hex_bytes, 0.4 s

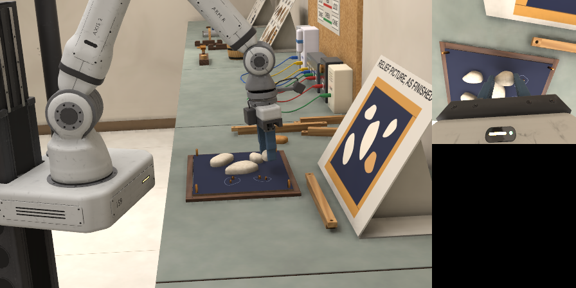R 100 474 1451, 7 100 2, 26 0 -97, 42. Camera 533, -1 30 96, 100 5 0

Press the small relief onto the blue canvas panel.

76A8C98118428054A4A3A
